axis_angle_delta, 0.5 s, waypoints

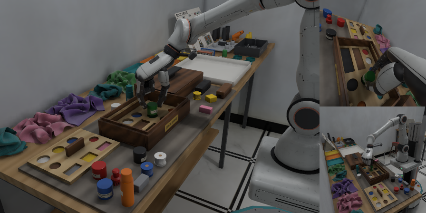R 587 45 76, 0 1 -100, 77 64 0, 20, tips 21 37 177, 21 93 178, 9 64 89, -15 61 79, -31 59 72. Camera 150 904 536, 38 -81 -44, -90 -43 1

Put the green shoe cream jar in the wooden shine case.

position: 0.0 -0.1 -0.5; rotation: 0.22 -0.97 -0.06 0.2; gripper: 0.5; thumb: 0.1 1.0 -0.2; index: 0.1 -1.0 -0.2; middle: 0.0 0.0 0.0; ring: 0.0 0.1 -0.1; little: 0.1 0.0 0.0
